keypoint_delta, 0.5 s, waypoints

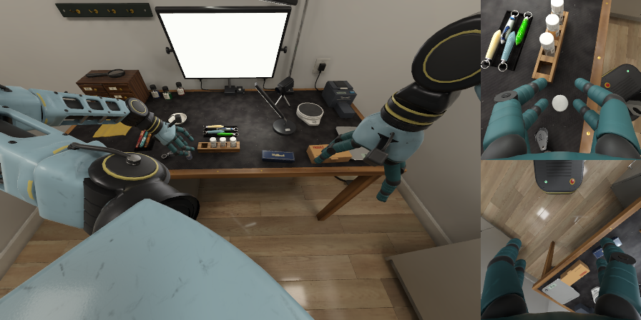R 238 282 193, 0 100 0, -72 0 69, 112, tips 19 -66 131, 19 66 131, -19 66 131, -19 -66 131. L -215 482 453, 54 83 13, 23 0 -97, 39, tips 19 28 131, 19 -28 131, -19 -28 131, -19 28 131. Camera 558, 0 79 62, 100 0 0

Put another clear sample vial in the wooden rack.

R500501499 L500506500499500506501500494t500495500i500505500m500505500r500495500
